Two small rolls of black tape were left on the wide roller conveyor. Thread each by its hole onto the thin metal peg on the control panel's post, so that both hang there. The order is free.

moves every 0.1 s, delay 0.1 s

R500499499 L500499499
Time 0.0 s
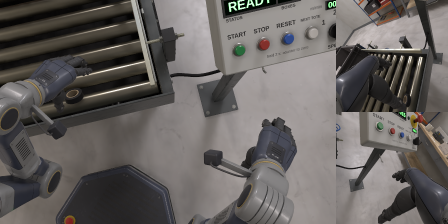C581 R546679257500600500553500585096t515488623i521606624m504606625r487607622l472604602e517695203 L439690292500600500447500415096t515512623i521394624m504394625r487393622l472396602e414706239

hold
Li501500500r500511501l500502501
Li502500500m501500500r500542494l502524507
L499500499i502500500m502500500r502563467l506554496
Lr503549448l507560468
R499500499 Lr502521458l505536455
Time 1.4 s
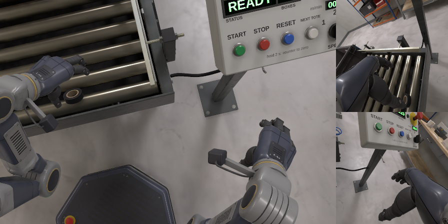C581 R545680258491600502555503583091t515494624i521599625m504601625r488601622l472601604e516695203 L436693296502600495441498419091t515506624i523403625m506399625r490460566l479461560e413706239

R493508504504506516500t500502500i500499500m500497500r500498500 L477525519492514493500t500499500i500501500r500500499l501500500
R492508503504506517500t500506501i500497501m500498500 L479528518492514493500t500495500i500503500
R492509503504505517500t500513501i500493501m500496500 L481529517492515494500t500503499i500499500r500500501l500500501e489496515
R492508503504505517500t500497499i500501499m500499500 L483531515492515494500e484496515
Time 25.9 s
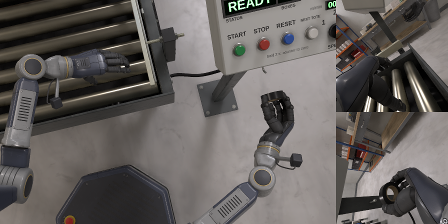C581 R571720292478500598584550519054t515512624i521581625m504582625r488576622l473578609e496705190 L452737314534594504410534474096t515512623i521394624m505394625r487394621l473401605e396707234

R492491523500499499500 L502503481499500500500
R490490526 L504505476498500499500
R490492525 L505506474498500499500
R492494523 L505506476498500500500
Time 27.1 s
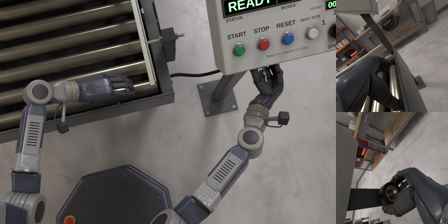C581 R563718317477500597584550520054t515512624i521581625m504582625r488576622l473578609e498698206 L455744298535594501410534473096t515512623i521394624m505394625r487393621l472395602e404708218

R498505507
R499502503
hold
hold
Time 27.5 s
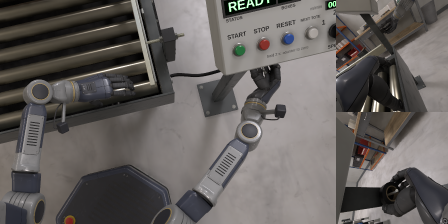C581 R563720321477500597584550520054t515512624i521581625m504582625r488576622l473578609e500696208 L455744297535594501410534473096t515512623i521394624m505394625r487393621l472395602e404708218

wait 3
R499499499
hold
Rt502521497i499488499m500493499
hold
Li500501501m499497500r500497499l499499499
Li500507502m500491498r499491497l497498499
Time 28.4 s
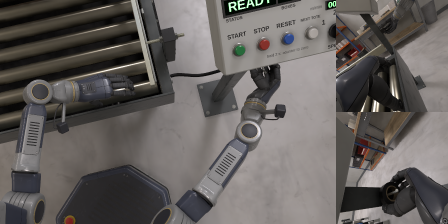C581 R563720321477500597584550520054t515512624i521582625m504582625r488576622l473578609e500696208 L455744297535594501410534473096t515512623i521394624m505394625r487393621l472395602e404708218

Li501509503m500491498r498491497l496498499
Li501509502m500491497r497492496l496498499
Li500509502m500491497r498492496l498498499
Li500505501m500491497r499492496l499498498
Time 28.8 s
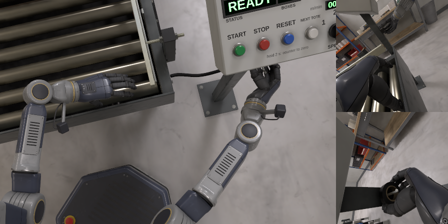C581 R563720321477500597584550520054t516513625i521582625m504582625r488576622l473578609e500696208 L455744297535594501410534473096t515512623i522403627m504384623r485383618l468394601e404708218

Li500504500m500491496r499492495
Li500502500m500491496r499492495l499497498
Li500503500m500492496r499492495l499497498
Li500504500m500492495r499492494
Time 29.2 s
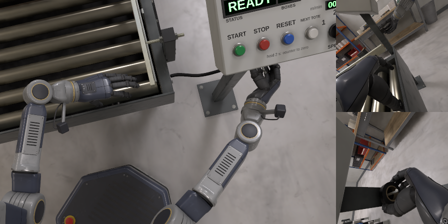C581 R563720321477500597584550520054t516513625i521582625m504582625r488576622l473578609e500696208 L455744297535594501410534473096t515513623i522410627m504372618r484372612l468394601e404708218

Lm500492495r500493494l499498498
Li500503500m500493496r500493494l499498498
Li500503500r500494494l499498498
Li500499499m500499500r500498498l500498498
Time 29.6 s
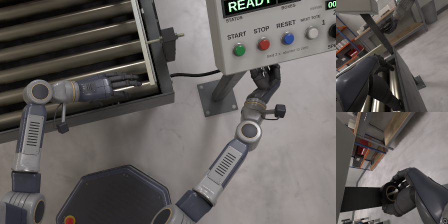C581 R563720321477500597584550520054t516513625i521582625m504582625r488576622l473578609e500696208 L455744297535594501410534473096t515513623i522414627m504361612r483362604l466390598e404708218

Li500502500m500496498r499497497l500494495
Li500503500l498495496
Li500505499m500496497l498495496
Li500502499m500496497r500498499l498496496
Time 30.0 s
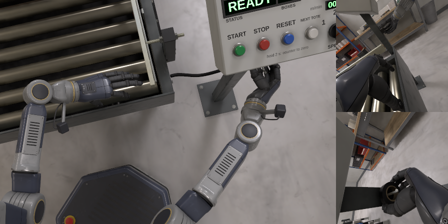C581 R563720321477500597584550520054t516513625i521582625m504582625r488576622l473578609e500696208 L455744297535594501410534473096t515513623i522416627m504357610r482358600l465385594e404708218

Li500502499
Li500504499m500497498r500498498
Lm500498498l499497497
Lm500498498l499497496
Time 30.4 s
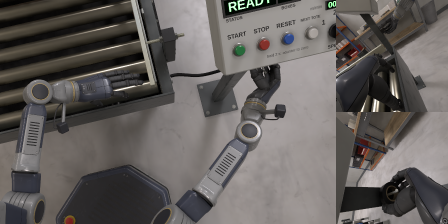C581 R563720321477500597584550520054t516513625i521582625m504582625r488576622l473578609e500696208 L455744297535594501410534473096t515513622i521420626m504353607r482356599l463381590e404708218

Rt500520496 Lm500498498
Lm500499499l499498498
Ll499498498
Rt501520497i500487499r500497500 Lm500499500
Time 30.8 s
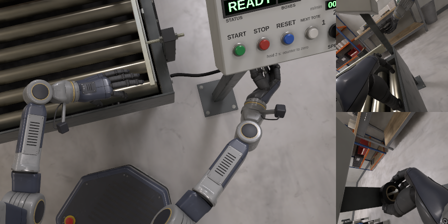C581 R563720321477500597584550520054t515513624i521582625m504583625r488576622l473578609e500696208 L455744297535594501410534473096t515513622i521423625m504350605r482355597l462377586e404708218

Rt501519497 Lm500500501l500499498
Rt500509500i500494500m500497500r500499500 Lm500499500l500499498
Rt500499500i499500500m500501500r500501500 Lm500498498l500499498
Rt500499500i499502500m500502500r500503500l500502500 Lm500497497
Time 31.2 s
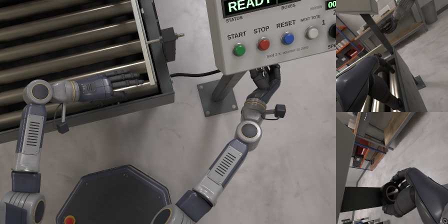C581 R563720321477500597584550520055t515512624i521582626m504583625r488575622l473578609e500696208 L455744297535594501410534473096t515513622i521423625m504349605r482355597l462378587e404708218

Rt500498500i500503500m500503500r500504500l500504500 Ll499499499
Rt500497500i500504500m500504500r500505500l500505500
Rt500491500i500508500m500508500r500514500l500511500
Rt500486500i500513500m500512500r500517500l500514498 Ll500499498
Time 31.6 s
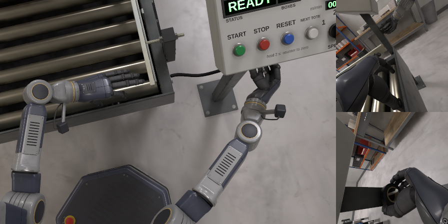C581 R563720321477500597584550520063t515508624i521586626m503587626r487581622l473583609e500696208 L455744297535594501410534473096t515513622i521423625m504346602r482355597l462378586e404708218

Rt500489500i500509500m500509500r500514500
Rl500507497
Ll499499499
R501499492
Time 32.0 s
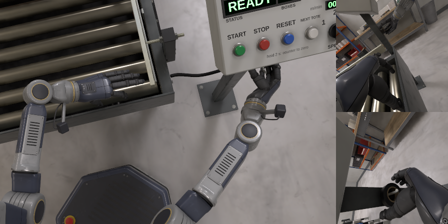C581 R563720321477500597584550520086t514496624i521597626m503597626r487597622l472597606e500696208 L455744297535594501410534473096t515513622i521423625m504346602r482355597l463379588e404708218

R503498482t501501500
R505498473 Ll500499498
R508497467
R510497463500499500500
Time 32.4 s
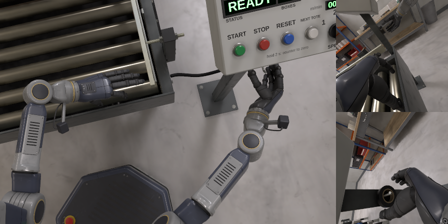C581 R564720312477501597585550519085t515497624i521597626m503597626r487597622l472598606e498699203 L455744297535594501410534473096t515513623i521423625m504346602r482355597l462378587e404708218

R511497461498498500500 Ll500499499
R511497458494495500500
R511496455490493499500
R508496457487491499500 Ll499499499
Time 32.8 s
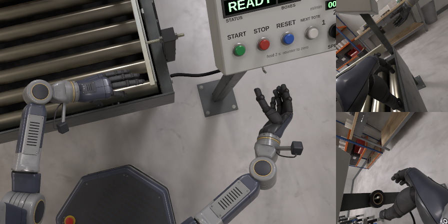C581 R569719295472507596584551520085t515497624i521597626m503597626r487597622l472598606e497703194 L455743297535594501410534473096t515512623i521423625m504346602r482355597l462378587e404708218

R501498460485490499500 Ll499499499
R490500468485490499500
R478502478485489499500 Ll500499498
R466503488485489499500
